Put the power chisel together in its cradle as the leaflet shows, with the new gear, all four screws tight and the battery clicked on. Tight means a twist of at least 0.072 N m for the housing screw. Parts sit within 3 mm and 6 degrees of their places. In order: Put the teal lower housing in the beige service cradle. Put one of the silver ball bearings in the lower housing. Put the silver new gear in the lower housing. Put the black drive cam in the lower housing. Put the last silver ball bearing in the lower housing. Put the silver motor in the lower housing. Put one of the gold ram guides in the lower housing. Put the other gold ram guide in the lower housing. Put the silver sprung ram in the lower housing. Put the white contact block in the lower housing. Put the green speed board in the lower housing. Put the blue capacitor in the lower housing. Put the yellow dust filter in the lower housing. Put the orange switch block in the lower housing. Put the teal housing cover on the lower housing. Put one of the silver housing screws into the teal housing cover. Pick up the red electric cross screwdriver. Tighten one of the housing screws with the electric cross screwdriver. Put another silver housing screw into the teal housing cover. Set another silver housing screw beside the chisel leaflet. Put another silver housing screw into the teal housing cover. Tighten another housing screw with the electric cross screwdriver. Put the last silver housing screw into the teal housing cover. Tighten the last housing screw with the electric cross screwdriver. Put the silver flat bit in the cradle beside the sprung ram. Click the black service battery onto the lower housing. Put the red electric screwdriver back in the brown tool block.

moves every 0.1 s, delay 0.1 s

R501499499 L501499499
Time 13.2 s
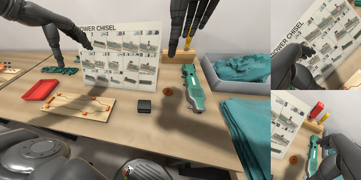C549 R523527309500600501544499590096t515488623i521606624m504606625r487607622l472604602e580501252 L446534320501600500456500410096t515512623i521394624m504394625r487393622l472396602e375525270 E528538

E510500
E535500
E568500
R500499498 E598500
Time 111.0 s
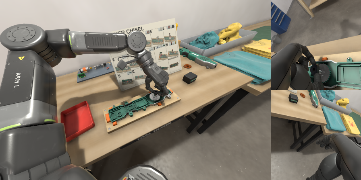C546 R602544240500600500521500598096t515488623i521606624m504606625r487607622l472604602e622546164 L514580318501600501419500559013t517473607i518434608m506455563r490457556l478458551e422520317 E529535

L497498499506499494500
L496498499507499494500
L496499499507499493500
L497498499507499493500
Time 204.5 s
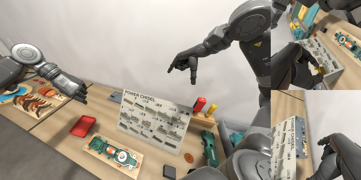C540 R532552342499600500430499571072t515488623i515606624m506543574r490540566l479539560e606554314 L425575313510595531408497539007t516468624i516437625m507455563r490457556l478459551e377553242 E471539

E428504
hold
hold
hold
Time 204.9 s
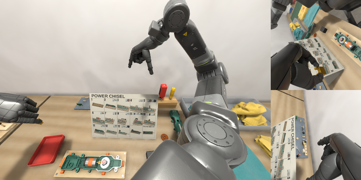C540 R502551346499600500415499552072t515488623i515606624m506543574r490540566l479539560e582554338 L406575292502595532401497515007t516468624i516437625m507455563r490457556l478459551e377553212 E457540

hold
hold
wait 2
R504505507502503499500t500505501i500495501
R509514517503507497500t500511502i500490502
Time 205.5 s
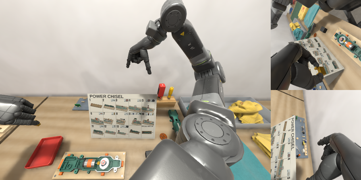C540 R503552347500600501415499553070t515489623i515604624m506543574r490540566l479539560e582554337 L406575291502595532401497515007t516468624i516437625m507455563r490457556l478459551e377553211 E457540

R514524525504511495500t500511501i500488501
R517530529506513494500t500513500i500487500
R518533533507514494500t500510500i500489500
R517533534507514495500t500511500i500488500
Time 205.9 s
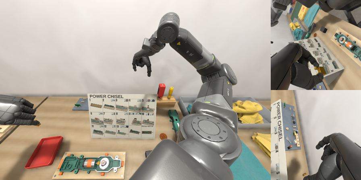C540 R510566362509599508427501569044t515506625i515586625m506543574r490540566l479539560e590554331 L406575291502595532401497515007t516468624i516437625m507455563r490457556l478459551e377553211 E457540

R515534533506515494500t500512500i500488500
R513534532506515494500t500511500i500488500
R512535533507515494500t500510500i500495500
R513535533507514494500t500507500i500495500
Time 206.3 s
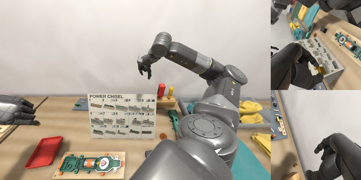C540 R516581377520597513444500583025t515519625i516574625m506543574r490540566l479539560e593554329 L406575291502595532401497515007t516468624i516437625m507455563r490457556l478459551e377553211 E457540

R514534532507514494500t500505499i500491499m500500499r500500499l500500499
R515533531507514494500t500500499i500498500m500500501r500501500l500500499
R513537528506513495500t500506499i500495499m500501500
R511542525505511496500t500500501i500503500m500500501r500500501l500500501
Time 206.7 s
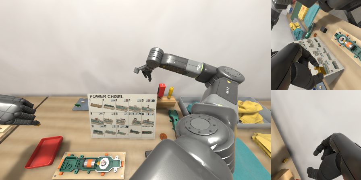C540 R522594389529594516458498591019t515522624i516569625m506544574r490541566l479539559e591556331 L406575291502595532401497515007t516468624i516437625m507455563r490457556l478459551e377553211 E457540

R506546517
R503548510502502499500t500498500
R502549506 Lt500489497
R503548505
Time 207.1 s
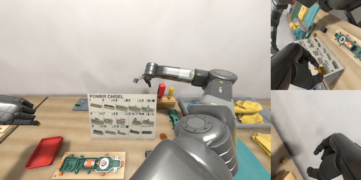C540 R524617395532593517463496593020t515522624i516571625m506543575r490540567l478539560e589560332 L406575291502595532401497515007t515468624i516437625m507455563r490457556l478459551e377553211 E457540

R503538503i499500500
R503525501
R501512499
R500503499
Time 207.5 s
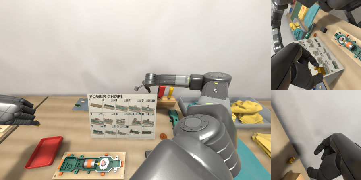C541 R525626396532593517463496593020t515522624i515571625m506543575r490540567l478539560e588562332 L406575291502595532401497515007t515469624i516437625m507455563r490457556l478459551e377553211 E457540

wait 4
R500499498
R500500497
hold
hold
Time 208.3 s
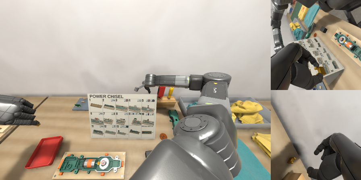C540 R525627396532593517463496593020t515522624i515571625m506543575r490540567l478539560e588563332 L406575291502595532401497515007t515469624i516437625m507455563r490457556l478459551e377553211 E457540

hold
R500506500499500501500t500501500i500498500m500500499
R500515502498500502500t500508499i501492499m500500498r500500498l500500498
R501525504498500502500t500502500i500498500m500500499r500500499l500500499 Lt502489497
R503530506498500503500t500510498i501491498m500500498r500500498l501500498
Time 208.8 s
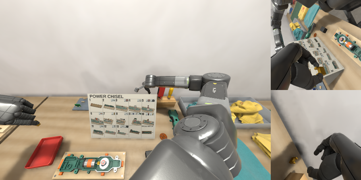C540 R525631397531594515463497593014t515526624i515567625m506543573r490540566l478539559e587564333 L406575291502595532401497515007t515469624i516437625m507455563r490457556l478459551e377553211 E457540

R503533506497500503500t500496501i500504501m500500501r500500501l501500501
R503531505497500503500
R502524503498500503500i499506501l500500501
R502515502
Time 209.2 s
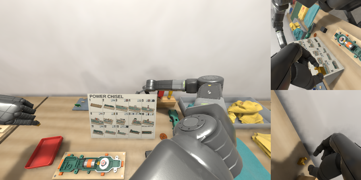C541 R526646399526596511463500593018t515524624i515570625m506543574r490540566l479539560e585568334 L406575291502595532401497515007t516469624i516437625m507455563r490457556l478459551e377553211 E457540

R502506500
hold
R500499499
hold
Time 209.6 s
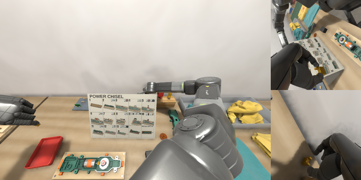C540 R526648400526596511463499593019t515523625i515570625m506543574r490540566l479539559e585569334 L406575291502595532401497515007t516469624i516437625m507455563r490457556l478459551e377553211 E457540

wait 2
R500502499
R500506499
R501510500e496501502
R501511500
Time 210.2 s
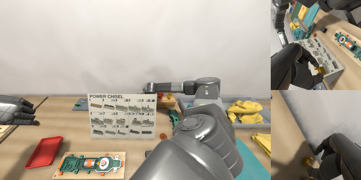C540 R526651400526596511463499593019t515523625i515570625m506543574r490540566l479539559e584570334 L406575291502595532401497515007t516469624i516437625m507455563r490457556l478459551e377553211 E457540

R501508501
R501505500
R500501500
hold
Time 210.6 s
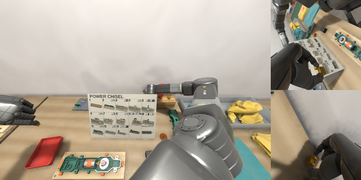C541 R527654401526596511463499593019t515523625i515570625m506543574r490540566l479539559e583571335 L406575291502595532401497515007t516469624i516437625m507455563r490457556l478459551e377553211 E457540

R500499499
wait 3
Rt500506500i500495500
hold
Rt500506500i500495500
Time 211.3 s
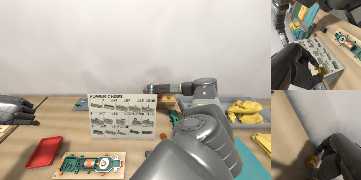C540 R527654401526596511463499593015t515526625i515568625m506543574r490540566l479539559e583571335 L406575291502595532401497515007t516469624i516437625m507455563r490457556l478459551e377553211 E457540

Rt500505500i500495500
Rt500504500i500495500
Rt500499500i500497500
Rt500505498i501495498r500500499
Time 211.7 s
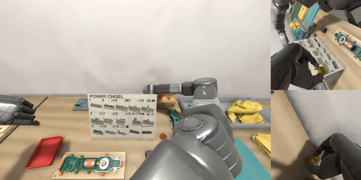C540 R527654401526596511463499593009t515530625i515564626m506543574r490540566l479539559e583571335 L406575291502595532401497515007t516469624i516437625m507455563r490457556l478459551e377553211 E457540

Rt501510497i502491497m500500497r500500497l500500498
Rt501515496i502488496l501500497
Rm500500497r500500497
Rt501513496m500500497r500500497l501501497
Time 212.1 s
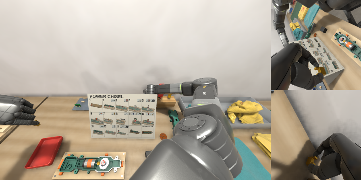C541 R527654401526596511463499593007t515531624i516563625m507543571r490540564l479539557e583571335 L406575291502595532401497515007t516469624i516437625m507455563r490457556l478459551e377553211 E457540

R500496498m500500497r500500497
R500493498m500500497r500500497l500500498
R500490498m500500497r500500497l500500498
R499488498
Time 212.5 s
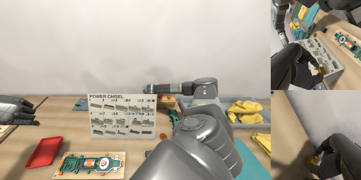C541 R527653401526596511463499593007t515531624i515563625m507544568r490540560l479540554e583570335 L406575291502595532401497515007t516469624i516437625m507455563r490457556l478459551e377553211 E457540

R499486497m500500497r500501498l500501498
R500485497
R501487497
R500490498m500501498r499501498l500501499
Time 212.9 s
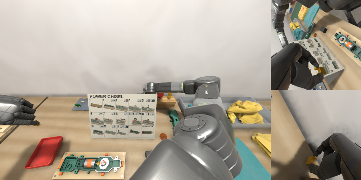C540 R527648400526596511463499593007t515531624i515563625m507544565r490541558l479541552e585568334 L406575291502595532401497515007t516469624i516437625m507455563r490457556l478459551e377553211 E457540

R500493499
hold
Rr500502499
hold
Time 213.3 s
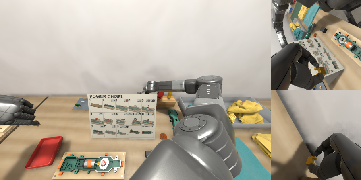C541 R527646400526596511463499593007t515531624i515563625m507545563r490543556l478542551e585567334 L406575291502595532401497515007t516469624i516437625m507455563r490457556l478459551e377553211 E457540

hold
R500485496
R499470493
R498455489
R497449486
